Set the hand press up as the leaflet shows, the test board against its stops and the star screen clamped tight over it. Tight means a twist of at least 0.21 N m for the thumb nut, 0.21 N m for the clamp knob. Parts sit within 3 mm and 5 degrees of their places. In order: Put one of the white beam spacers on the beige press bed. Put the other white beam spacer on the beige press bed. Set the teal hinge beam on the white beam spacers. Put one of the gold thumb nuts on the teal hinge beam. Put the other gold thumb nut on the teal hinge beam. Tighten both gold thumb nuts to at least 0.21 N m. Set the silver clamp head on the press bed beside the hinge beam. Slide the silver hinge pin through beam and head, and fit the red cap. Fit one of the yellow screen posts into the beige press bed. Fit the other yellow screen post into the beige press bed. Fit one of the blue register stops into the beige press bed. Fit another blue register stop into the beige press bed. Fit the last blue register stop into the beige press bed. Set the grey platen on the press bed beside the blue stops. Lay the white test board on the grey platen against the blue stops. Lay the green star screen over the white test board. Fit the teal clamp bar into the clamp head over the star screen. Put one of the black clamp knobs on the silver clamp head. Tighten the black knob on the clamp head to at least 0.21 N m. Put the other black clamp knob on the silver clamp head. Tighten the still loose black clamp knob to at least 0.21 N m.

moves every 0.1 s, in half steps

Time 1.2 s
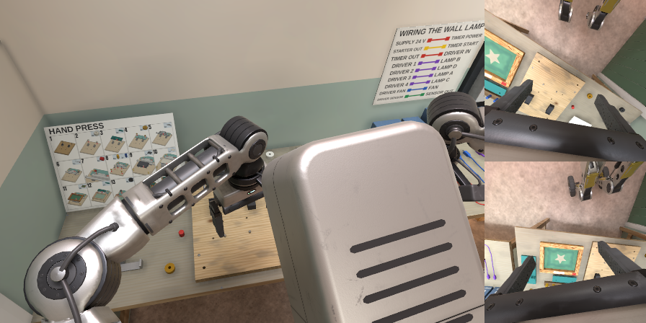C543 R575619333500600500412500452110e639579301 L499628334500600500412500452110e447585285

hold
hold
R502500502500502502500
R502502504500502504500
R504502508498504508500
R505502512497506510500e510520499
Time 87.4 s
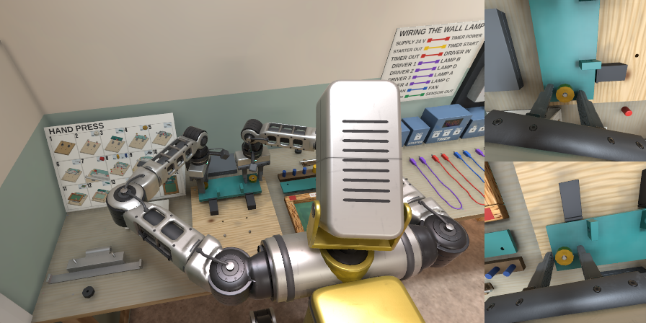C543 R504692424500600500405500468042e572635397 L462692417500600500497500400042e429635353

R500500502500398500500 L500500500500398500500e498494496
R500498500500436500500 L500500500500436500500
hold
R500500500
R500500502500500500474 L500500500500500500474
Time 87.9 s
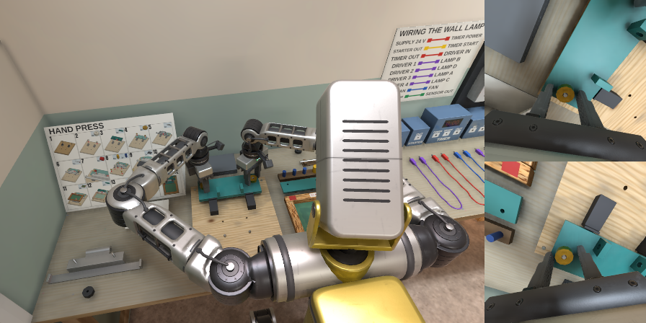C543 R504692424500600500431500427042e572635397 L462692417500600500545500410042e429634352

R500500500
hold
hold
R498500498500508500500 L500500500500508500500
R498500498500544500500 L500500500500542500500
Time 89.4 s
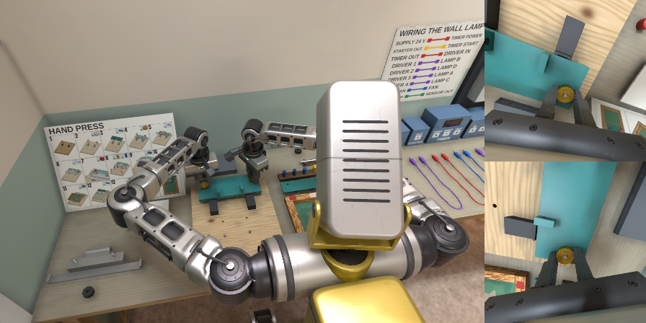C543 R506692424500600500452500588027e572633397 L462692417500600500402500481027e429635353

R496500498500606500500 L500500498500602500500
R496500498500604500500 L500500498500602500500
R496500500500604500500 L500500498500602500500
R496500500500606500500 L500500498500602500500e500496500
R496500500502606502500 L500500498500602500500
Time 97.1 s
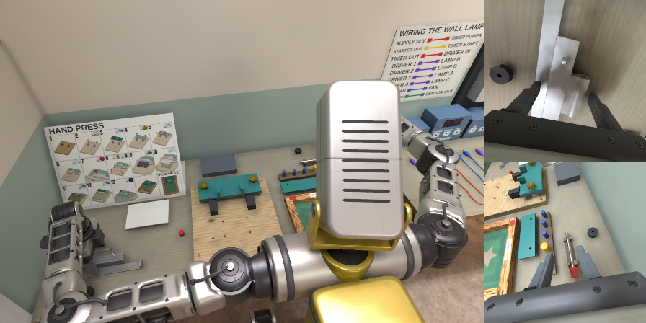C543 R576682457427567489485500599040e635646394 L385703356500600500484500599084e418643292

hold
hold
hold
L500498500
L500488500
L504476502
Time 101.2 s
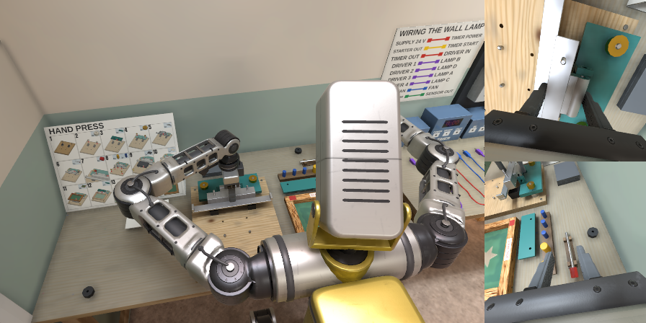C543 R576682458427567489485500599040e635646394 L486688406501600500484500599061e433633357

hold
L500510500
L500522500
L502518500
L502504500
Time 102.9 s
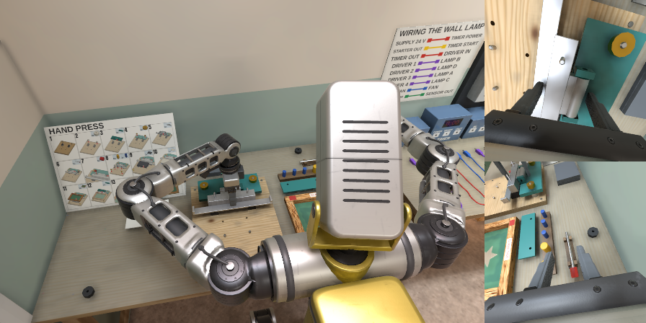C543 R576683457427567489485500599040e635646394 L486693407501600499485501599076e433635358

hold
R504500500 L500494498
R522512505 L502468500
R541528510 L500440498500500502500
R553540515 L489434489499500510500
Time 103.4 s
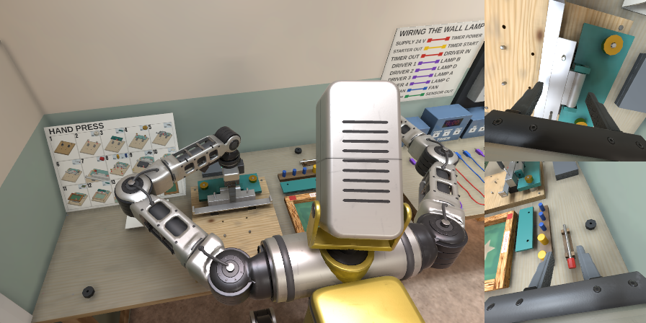C543 R582686459427567489485500599040e635647394 L485684406499600500485500599076e433632358

R553546515 L473444476497500520500
R537544510 L458460464494500528500e501462490
R520534505 L448472455494500534462
R508518500 L441482449494500536500e491466477
R502506500 L441490447494500534500e493460474
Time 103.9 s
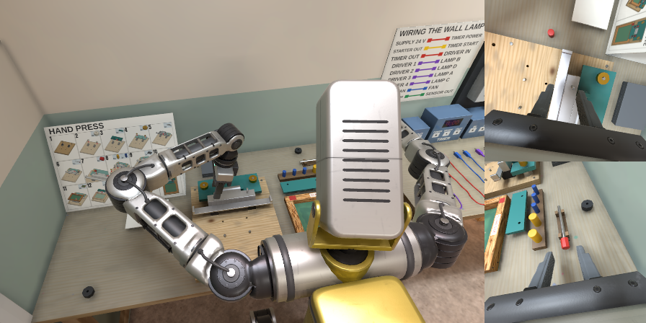C543 R589695461426567489484500599040e632651395 L472675395471596495485500599038e432623354

L441498447494500534500e496458472
L443506447494500534500e499460476
L447518451494500534500e507466486
L452530457494500534500e508480498
L460546466494500536500
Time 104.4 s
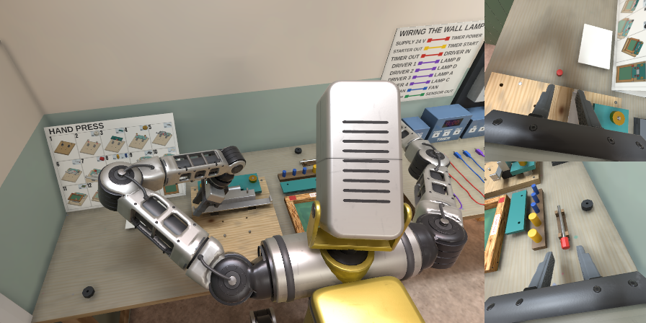C543 R589695461427567489485500599040e632651395 L458680382443581491485500599038e432614349

L469556474494500536500
L479558481494500532500
L485556487496500530500
L490548493497500522500
L496536498497500514500
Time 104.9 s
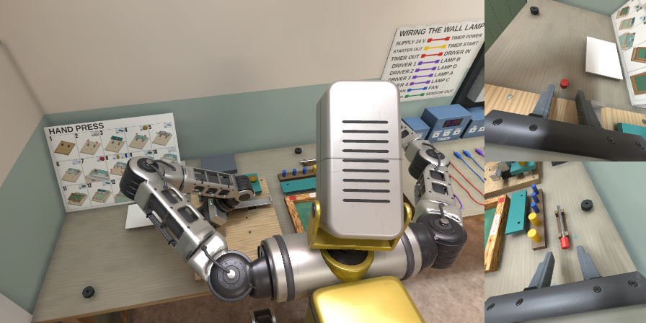C543 R589695461427567489485500599040e632651395 L453694378423563488484501599038e439621361

L498518500
L500506500
hold
hold
R484514499 L484512497
R468528496498500500500 L466522494
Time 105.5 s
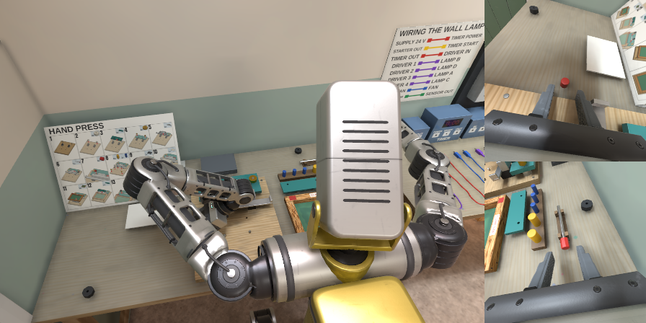C543 R588696461427567489485500599040e632651395 L452697378422562488485501599038e439623362

R462532496 L460528492e479506481
R466528496 L466526492
R480518497 L480516497
R492508498 L488508497
L492508498498498500500
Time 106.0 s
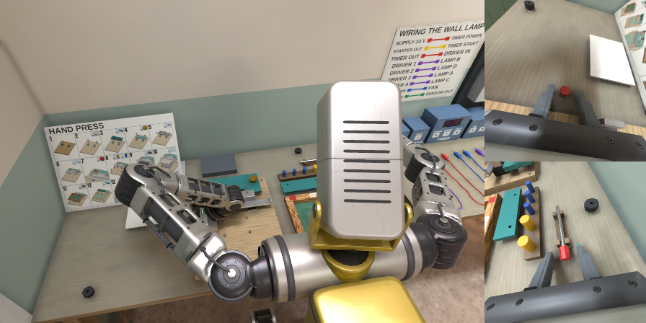C543 R581702460427567488484501599040e630654395 L445701377423562489485499599038e435625358

hold
R500500502500500500468 L494506496498498502471
hold
hold
hold
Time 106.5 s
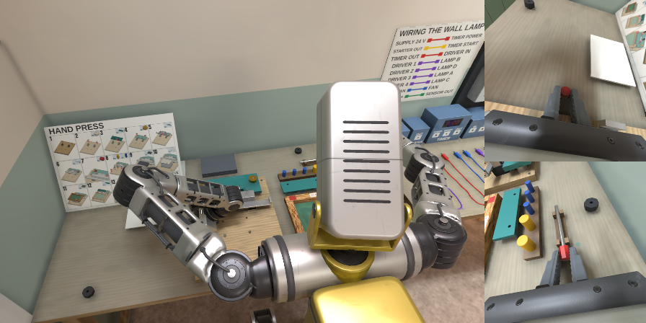C543 R581702460427567488484501599017e630655395 L445701377423563489485499599017e435625358

R498496500 L496504498
R498480500 L496494498
R494462498 L496482498496500500500
R477448485e527472491 L502474500501502488500
R456442469e537468484 L508474502503504476500
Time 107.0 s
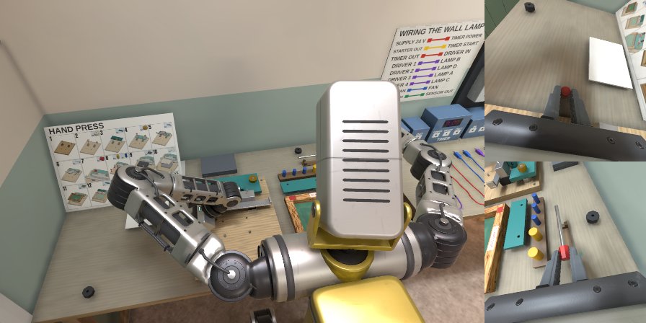C543 R577693458427567488485500599017e633651394 L445698377427567489485500599017e433623355

R435452452 L512480503504504468500
R423466440 L514482503504504464500
R418478433 L516482503504504464500
R416484433 L520484501504504464500
R413490435 L522486503504506462500
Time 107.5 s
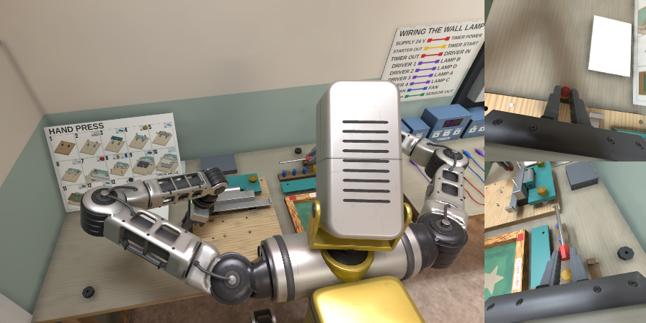C543 R556686441427567488485500599017e640647391 L450693377452588494490501599017e424622338

R413492435 L524486503504506462500e473524442
R414494433 L524486501504504464500e477528449
R416498433 L524486501502504464500
R417508435 L526486501502506464500
R425520442e471496516 L528488500502506462500
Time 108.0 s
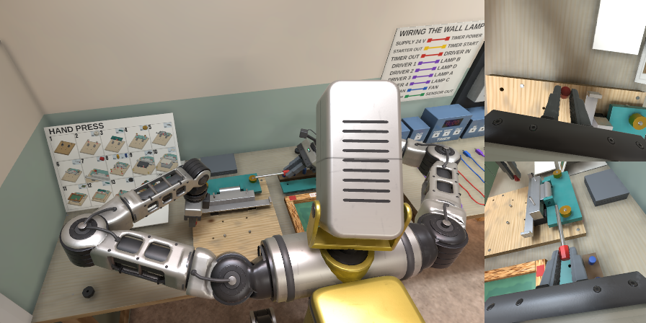C543 R533686423427567488485501599017e636646393 L457689378485599499495500600017e418628325

R448528457e479500511 L530490500502504462500
R471530476e486506507 L532488502502504462500
R489522489 L534486502500506464500
L532486502500506464500
L530486502500504462500
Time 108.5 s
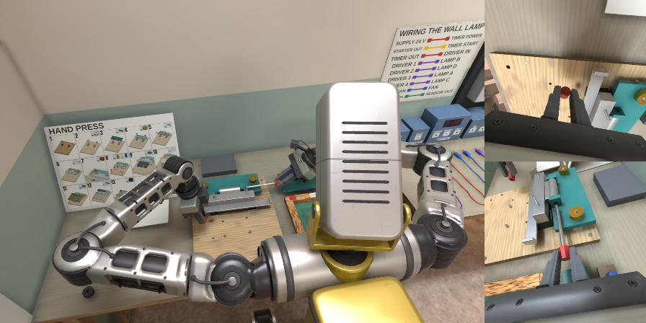C543 R527691418427567488484501599017e632646395 L465685378520598500500500600017e417633317

L530486502500504462500
L530484502498506464500
L530484500498506464500
L528484498498504464500
L526484497498504466500
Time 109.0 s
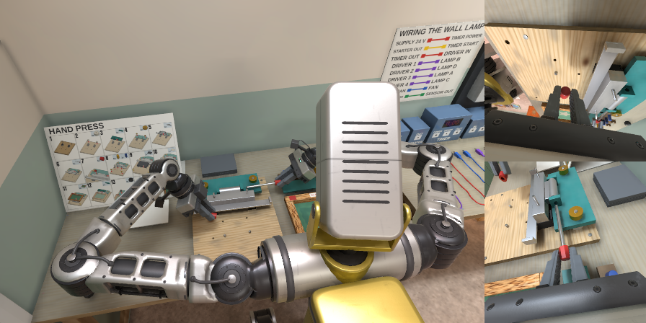C543 R527691418427567488484501599017e632646395 L473681378552585497505501600017e416636314

L524484499500504472500
L518486501501502482500e502492500
L510492501500502492500e500492500
hold
L500502498498500500500
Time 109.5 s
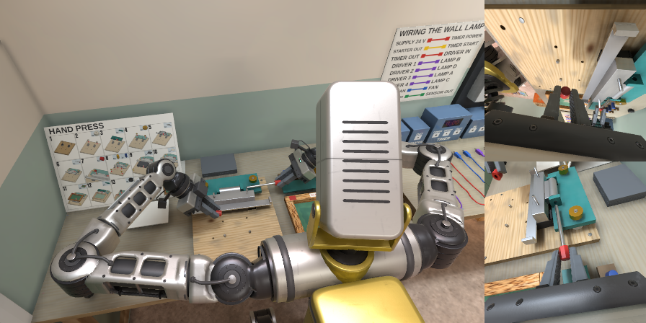C543 R527692418427567488485501599017e632646395 L476679378562579496507500600017e416636313

hold
L500500500
R494500498
R488500497500502498500
R486498497
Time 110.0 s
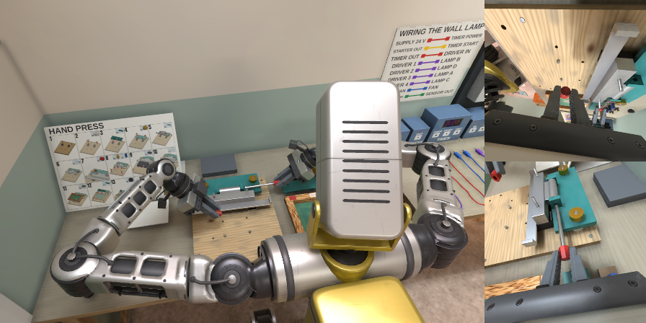C543 R525691418427568489485501599017e631646396 L476679378562579495507501600017e416635313

R488498497
R488500497
R488500499
R492500500
hold
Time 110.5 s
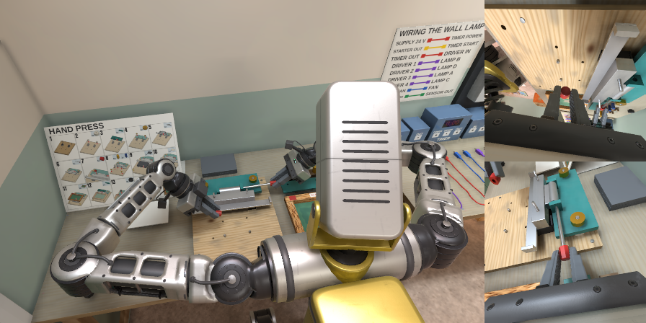C543 R523691418427568489485501599017e629645397 L476679378562579495507501600017e416635313

hold
R496500498
R492500498
R488500497
R488498499
R490498499
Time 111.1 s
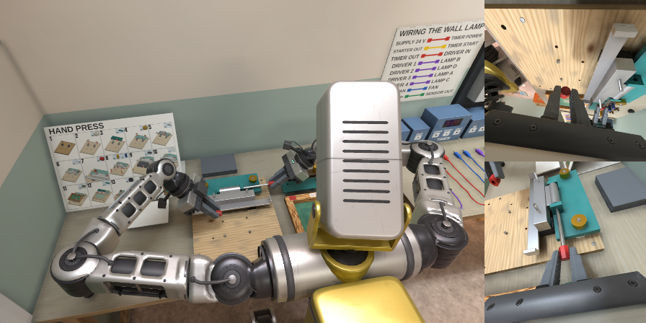C543 R521691417427568489485501599017e627645398 L476679378562579495507501600017e416635313

R494500500
hold
hold
R480500497
R458500494
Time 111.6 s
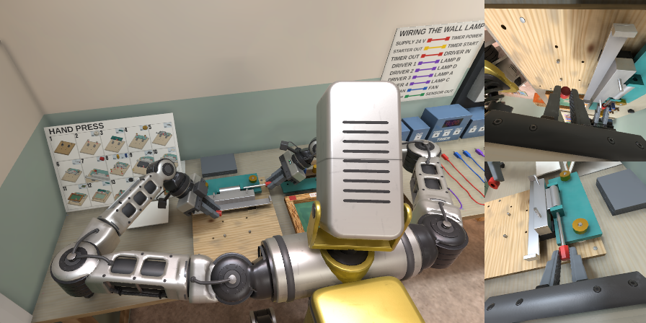C543 R517691416427568489485501599017e625645398 L476679378562579495507501600017e416635313

R450500493
R452498493
R452498491
R454498493
R466498496
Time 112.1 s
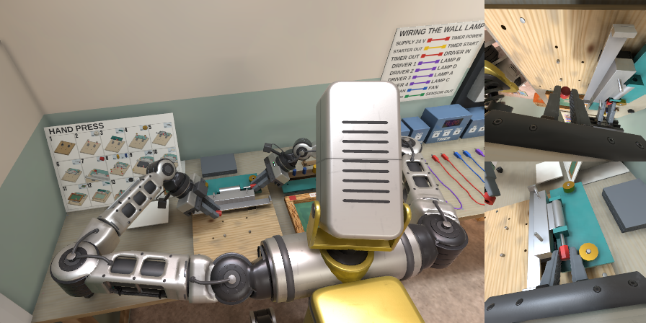C543 R504691414428568489485501599017e614644402 L476679378562579495507501600017e416635313

R480498499
hold
hold
hold
R492498500
R486498497
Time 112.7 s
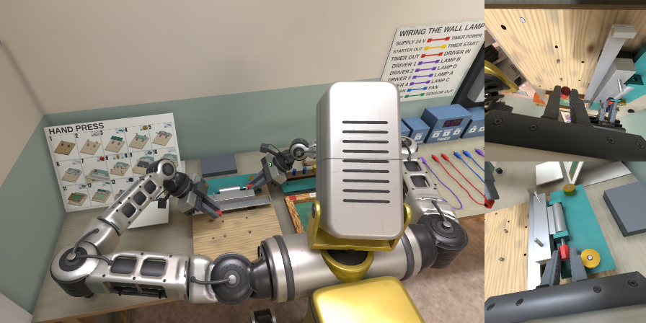C543 R502691414428568489485501599017e611644402 L476679378562579495507501600017e416635313

R484498497
R486498499
R486498499
R488498499
R492498500
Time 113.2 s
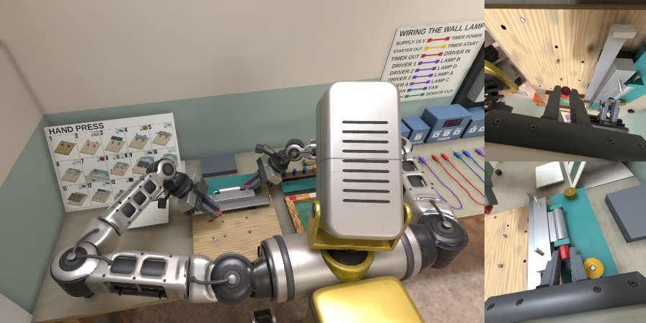C543 R499691414428568489485501599017e608644402 L476679378562579495507501600017e416635313

hold
hold
L491496522500496500500
L481490545500492500500
L474484567500488500500
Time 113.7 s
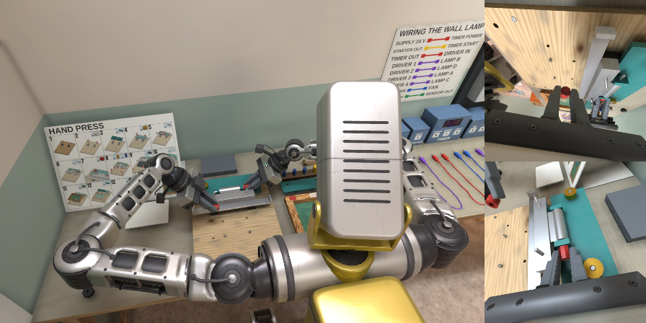C543 R499691414428568489485501599017e608644402 L474677385562579498503501600017e416634316

L469482580500486500500
L467488586502484500500
L469500584502484500500
L476530571500484500500e512494545
L483554553500484500500e510498537
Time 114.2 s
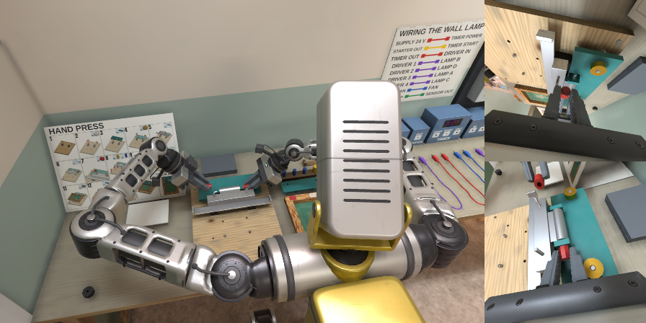C543 R499691414428568488485501599017e608644402 L467679406562579506489501599017e419630331

L490556532502488500500
L495542514502492500500
L496524504
hold
hold
hold
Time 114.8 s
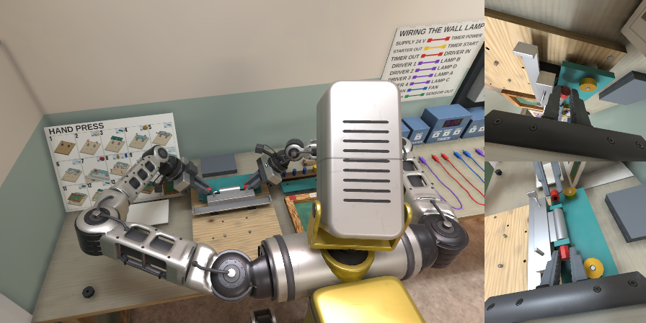C543 R499691414428568489485501599017e608644402 L466687409561579510484500599017e420631333

L502514498500500498500
L506526496500502496500
L508520498500502496500
L510506501
L510498503
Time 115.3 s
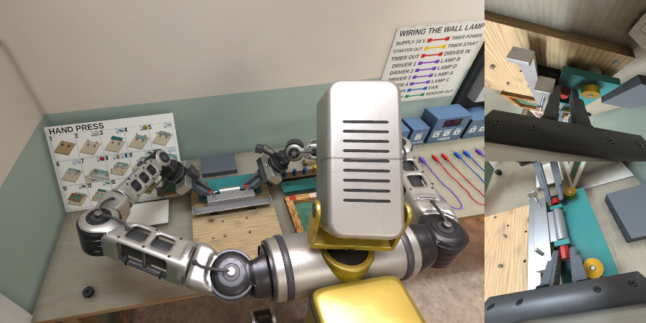C543 R499691414428568489485501599017e608644402 L467690408563577509485500599017e420633334

L510498501
L508498500
hold
hold
hold
R492498500 L504500500
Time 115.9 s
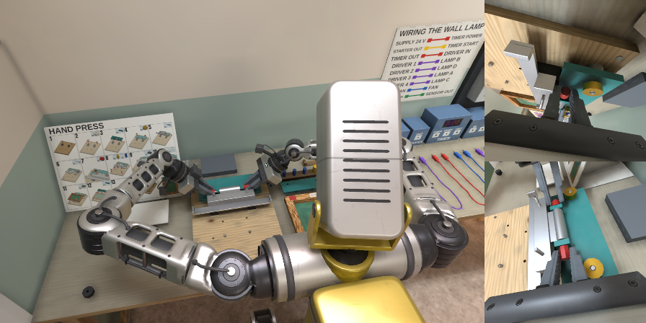C543 R499691414428568488485501599017e608644402 L469690409563577509485500599017e420633334

R490498499 L508500500
R488498499 L506500500
L506500500500500498500
R486498497 L510500501
R484498497 L516500503
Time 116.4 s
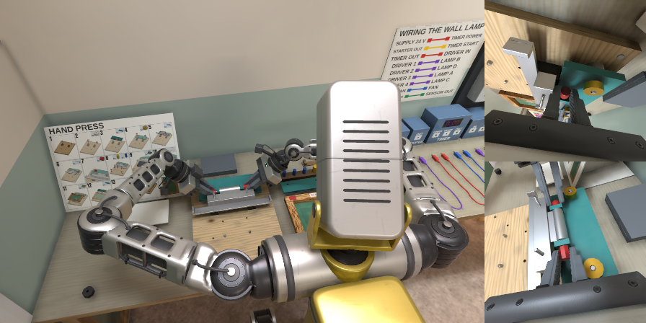C543 R499691414428569488485501599017e607644403 L470690409562578510484500599017e420633334

R482498497 L522500503
R480498497 L526500501
R480498497
hold
hold
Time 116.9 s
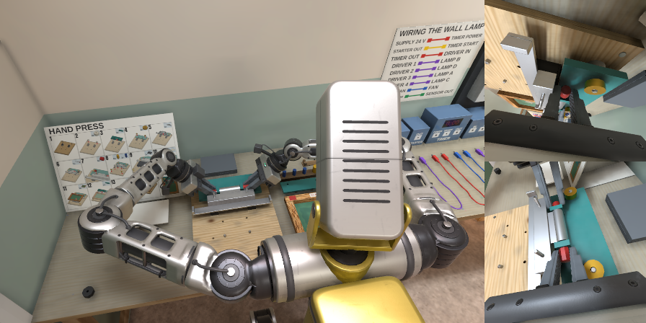C543 R498691414429569488485501599017e607644403 L471690409561578510484500599018e420632335

R490498497 L508498500
R498498498 L498498498
L498500498
R500498500
L496500498
L494500498
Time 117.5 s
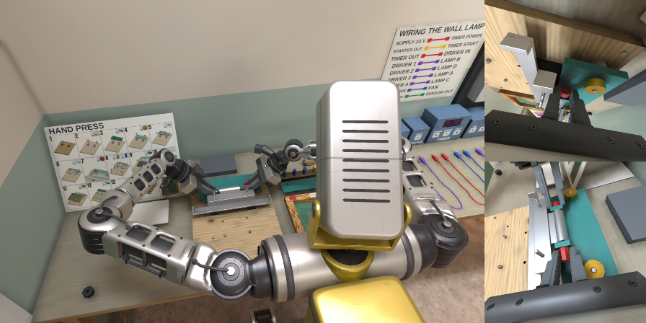C543 R498691413428568489485501599017e607644403 L471690409563577510485500599017e420633335

L492500498
hold
hold
R504498502 L496500500
R506498504500500502514 L498500500500500502514
R506498504500500500503 L498500500500500502504
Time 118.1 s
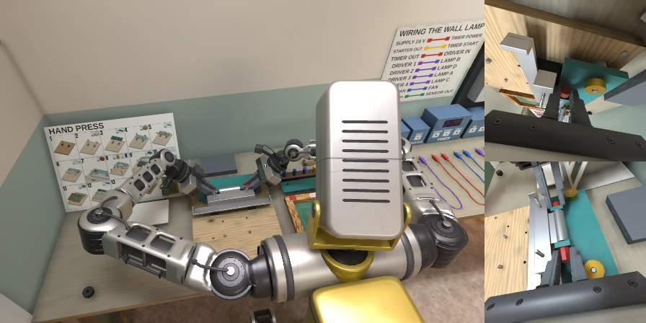C543 R498691413427568488484501599017e607645402 L471690409563577510484500599025e420633335

R506494504 L496496500
R504474504502502500500 L498474498e500488496
R508446504 L506452502e502478498
R524434497502500492500 L535454514500500504500e511474519
R543432490501500482500 L569472526498500506500e522474543
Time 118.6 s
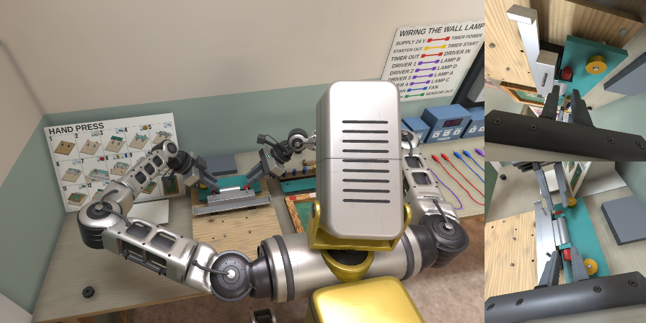C543 R502680414430571489485500599020e610638402 L476682411562578510485500599021e421629336

R569446490503500474500 L592488533498500508500e533472562
R593462489504498470516 L602498538499500510515e542470570
R605480486504498468500 L606504538499500512500e552474577
R611494482504500468500 L606508534497500512500e560474575
R611504480504500468500 L604508534497500510500e568474572
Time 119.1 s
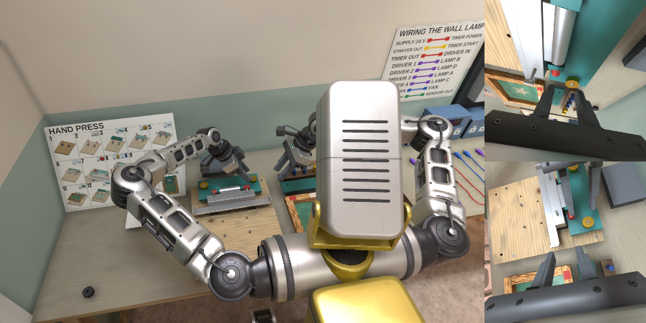C543 R528672410452587493485500599036e623624397 L504682421553584507485501599036e434622355

R611508480504498466500 L602508534499500510500e576478570
R611514482504498466500 L602508536499500510500e584482567
R611518482504498466500 L600508538499500510500e593486563
R613520482504498466500 L600508540499498512500
R611520480506498468500e550488465 L602506538499498512500
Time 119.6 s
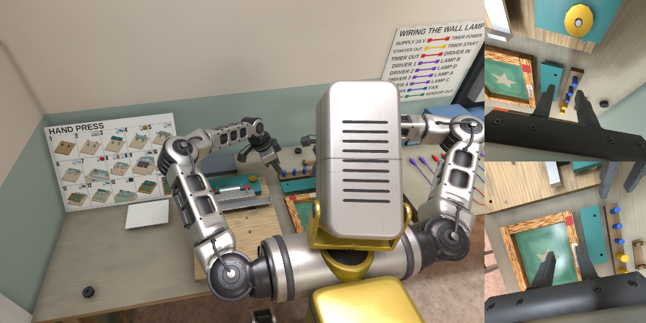C543 R558676405480598497484500599036e637619389 L532684431544590506484501599036e458617374

R607526482506498468500 L604506536499500510500
R597532483504500470500 L604506536499500510500
R567538488501500478500 L600510536499500510500e623520529
R536538492501500486500 L592514531499500510500e623526519
R516524497 L571518524500500508500
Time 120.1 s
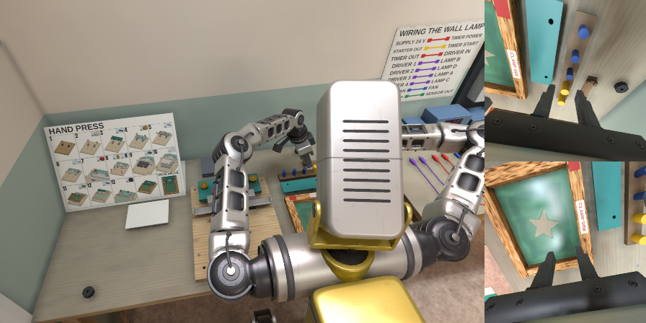C543 R577684402499600500484500599036e646620383 L558687440535593504485501599036e490622383

L547520515
L524512507
hold
hold
hold
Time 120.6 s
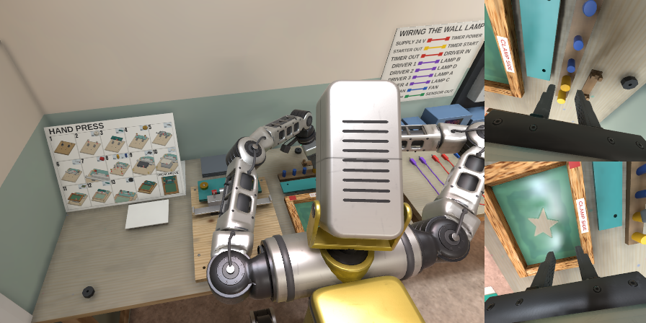C543 R577685402500600500484500599036e646620383 L563689441535594505485501599036e499627383

L506518502
L512536505502500500500
L516542503
L514536503
L510524501
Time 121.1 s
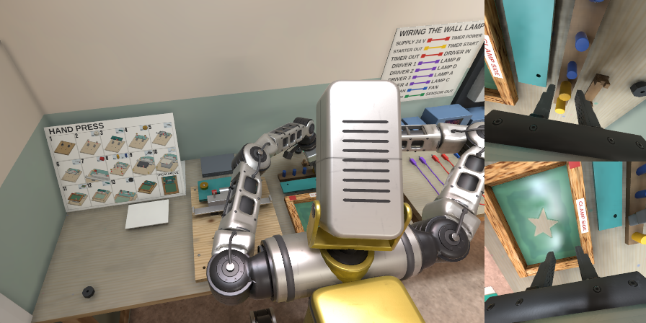C543 R577685402500600500484500599036e646620383 L566698442535594505485500599036e502633384

L504512500
hold
hold
L500500500500500500474
hold
